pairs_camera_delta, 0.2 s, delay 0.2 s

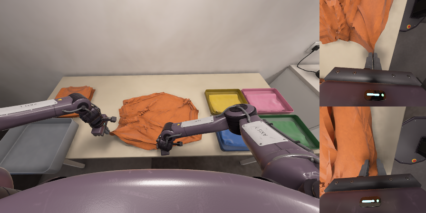R 24 266 762, -2 40 92, 12 91 -39, 22. L -320 154 696, 1 57 82, 0 82 -57, 2. Base. Head 0 55. Camera 794, -1 -57 -82

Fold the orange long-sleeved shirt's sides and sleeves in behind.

R: position x=-2 y=-1 z=+4 rotation rx=+0.2 ry=+0.0 rz=+0.0 grip=-14 | L: position x=+0 y=+0 z=+0 rotation rx=-0.1 ry=+0.0 rz=+0.0 grip=+2 | base forward=+0 left=+0 turn_left=+0.0
